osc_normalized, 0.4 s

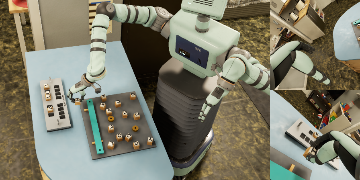R 634 -284 90, -1 1 -100, 73 -68 -1, 21, tips 13 22 104, 18 55 106, 4 56 105. L 484 284 336, 0 0 -100, -100 0 0, 81, tips 13 10 103, 18 -89 104, 3 -90 105. Base. Camera 1359 541 1308, -57 -39 -72, -63 77 8

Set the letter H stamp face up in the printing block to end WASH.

[0.183, -0.414, -0.023, -0.004, -0.008, 0.175, 0.85, 0.000, 0.000, 0.000, 0.000, 0.000, 0.000, 0.000, 0.000, 0.000, 0.000, -0.002, 0.001, 0.000, 0.000, 0.000, -1.00, 0.000, 0.000, 0.000, 0.000, 0.000, 0.000, 0.000, 0.000, 0.000, 0.000, 0.000, 0.000]
